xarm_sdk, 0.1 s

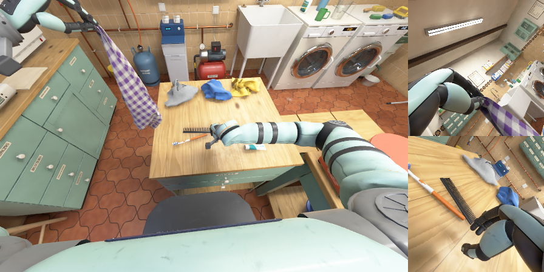R 426 -93 872, 0 0 -100, 99 16 0, 27, tips 13 21 104, 18 60 105, 3 61 105. L 475 201 1300, 54 -54 -64, -46 45 -77, 0, tips 14 -41 102, 16 -48 106, 4 -37 101. Base. Head -6 54. Camera 96 -6 1424, 53 -6 -85, -10 -100 1
right.set_servo_cartesian([426.3, -93.0, 871.6, 180.0, 0.2, 99.3])
right.set_gripper_position(284)
right.move_thumb(13.1, 20.8, 103.9)
right.move_index(17.9, 59.6, 104.6)
right.move_middle(3.2, 61.1, 104.8)
left.set_servo_cartesian([475.5, 201.4, 1300.0, -130.0, 0.0, -134.7])
left.set_gripper_position(0)
left.move_thumb(13.6, -40.5, 102.2)
left.move_index(16.2, -47.9, 106.2)
left.move_middle(3.7, -36.8, 101.1)
base.move(0.0, 0.0, 0.0)
head.move(-5.7, 54.4)

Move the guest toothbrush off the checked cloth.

right.set_servo_cartesian([437.1, -51.7, 873.0, 179.7, -0.2, 101.3])
right.set_gripper_position(270)
right.move_thumb(12.8, 20.7, 104.2)
right.move_index(18.0, 59.0, 104.4)
right.move_middle(3.2, 60.3, 105.3)
left.set_servo_cartesian([475.4, 201.7, 1300.1, -130.0, 0.1, -134.8])
left.move_thumb(15.7, -56.9, 93.5)
left.move_index(16.6, -28.2, 97.3)
left.move_middle(3.7, -36.3, 100.5)
